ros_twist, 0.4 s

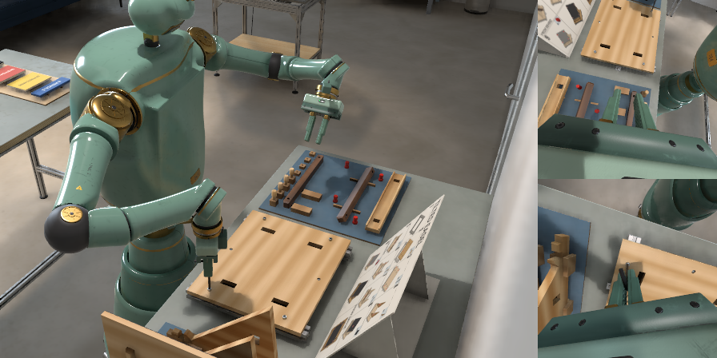R 323 -307 104, -2 0 -100, -39 92 0, 4. L 440 184 221, -7 -64 -77, -99 10 0, 24. Base. Camera 753 -1193 1037, -25 79 -56, 95 32 2

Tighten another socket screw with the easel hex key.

right_twist: {linear: {x: -0.002, y: 0.001, z: -0.003}, angular: {x: 0.01, y: 0.00, z: -0.31}}
right_gripper: {position: 0.000}
left_twist: {linear: {x: 0.000, y: 0.000, z: 0.000}, angular: {x: 0.00, y: 0.00, z: 0.00}}
left_gripper: {position: 0.024}
cmd_vel: {linear: {x: 0.000, y: 0.000}, angular: {z: 0.000}}
